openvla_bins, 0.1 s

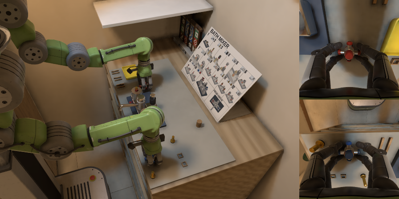R 6 241 978, 0 69 72, -33 -68 66, 34, tips 18 -25 146, 18 25 147, -18 25 147, -18 -25 147. L -28 -78 1284, 0 69 72, -33 -68 65, 34, tips 18 25 146, 18 -25 146, -18 -25 147, -18 25 147. Base. Camera 896, 0 -69 -72

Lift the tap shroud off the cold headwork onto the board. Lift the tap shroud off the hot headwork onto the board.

128 126 126 128 128 128 70 128 128 128 128 128 128 128 128 128 128 128 128 127 126 126 128 128 128 68 128 128 128 128 128 128 128 128 128 128 128 128 128 128 128
